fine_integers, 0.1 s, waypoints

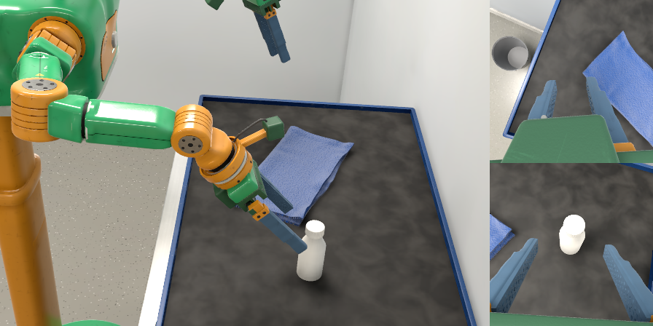R 471 -377 101, 63 14 -77, 21 -98 0, 80. L 446 64 159, 38 1 -93, 45 -88 18, 36. Camera 407 -1184 787, -1 81 -58, 100 4 5
47057,-37684,10121,-28696,-3130,-10458,8000,44575,6378,15895,29045,7458,5694,3583

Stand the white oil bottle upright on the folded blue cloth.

46990,-37681,10176,-28721,-3170,-10493,8000,44575,6354,15890,29042,7455,5696,3583
